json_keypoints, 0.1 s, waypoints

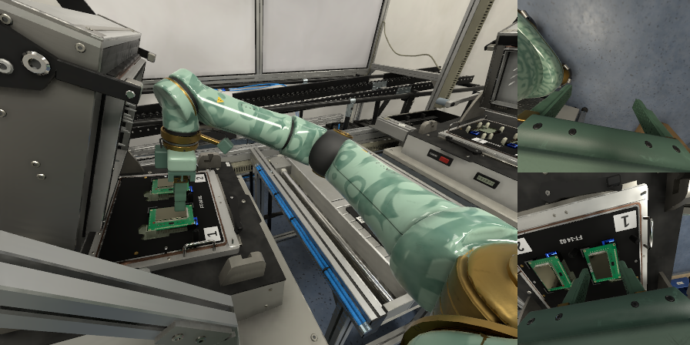R 572 -176 976, 8 20 -98, -93 37 0, 52. L 40 473 559, 0 0 -100, 27 96 0, 110. Base. Head -42 33. Camera 184 -59 1276, 62 -56 -55, -67 -74 0
{"right": {"points": [562.5, -199.8, 1093.3, 605.0, -189.3, 975.9, 538.2, -162.7, 976.2]}, "left": {"points": [40.8, 472.9, 678.7, 57.7, 535.9, 558.9, 23.1, 410.6, 558.6]}, "base": [0.0, 0.0, 0.000], "head": [-0.732, 0.576]}

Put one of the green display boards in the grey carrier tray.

{"right": {"points": [572.9, -172.8, 1083.1, 616.3, -161.7, 966.1, 549.4, -135.2, 965.9]}, "left": {"points": [40.5, 472.6, 679.3, 57.7, 535.7, 559.6, 23.1, 410.4, 559.1]}, "base": [-0.1, -0.2, -0.001], "head": [-0.729, 0.576]}
